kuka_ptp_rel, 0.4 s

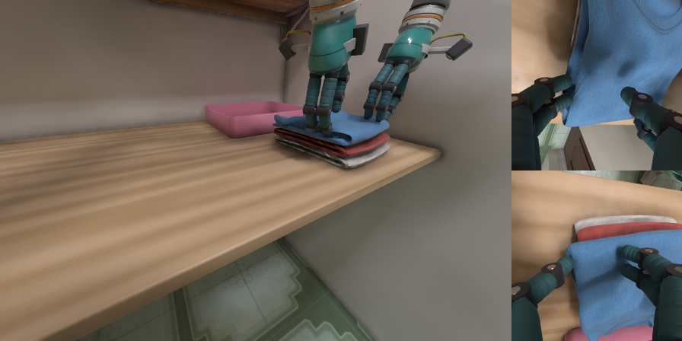R joints 99 63 -65 71 102 -93 -100, 590 -255 880, -11 19 -98, -64 74 22, 52, tips 0 -35 146, 12 34 147, -12 34 146. L joints 150 22 -124 89 -67 32 49, 535 -125 887, 32 -25 -91, 73 -55 41, 53, tips 0 36 145, 12 -34 146, -12 -34 146. Torso joints 397. Base. Head 2 28. Camera 188 3 950, 88 3 -47, 3 -100 0

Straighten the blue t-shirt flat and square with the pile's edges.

R: PTP_REL {A1 -0.48, A2 -0.76, A3 0.05, A4 -1.46, A5 0.19, A6 0.05, A7 -0.90}
L: PTP_REL {A1 -0.68, A2 -0.53, A3 -0.20, A4 -0.70, A5 -0.27, A6 -0.28, A7 0.01}
L: GRIP(53.0)
